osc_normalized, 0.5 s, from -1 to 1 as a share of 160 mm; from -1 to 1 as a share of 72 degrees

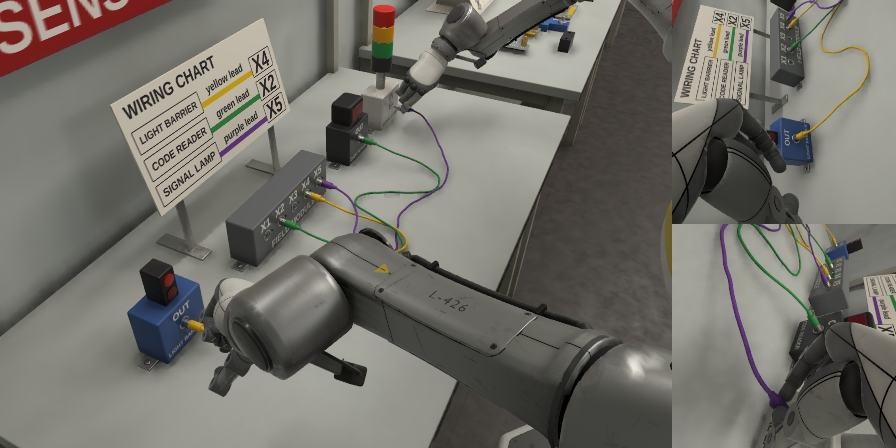R 671 -466 51, 48 -7 -87, 14 99 0, 0, tips 18 40 122, 19 65 124, 7 48 68, -12 47 60. L 617 464 192, 45 21 -87, -42 91 0, 12, tips 16 -31 122, 18 -71 124, 7 -47 80, -11 -44 71. Camera 336 808 731, 30 -72 -62, -93 -38 0

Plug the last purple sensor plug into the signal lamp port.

[0.058, -0.011, 0.008, -0.002, -0.038, -0.001, 1.00, 0.000, 0.000, 0.000, 0.000, 0.000, 0.000, 0.000, 0.000, 0.000, 0.000, 0.000, 0.000, 0.000, 0.000, 0.000, 0.000, 0.000, 0.000, 0.77, 0.000, 0.000, 0.000, 0.000, 0.000, 0.000, 0.000, 0.000, 0.000, 0.000, 0.000, 0.000]
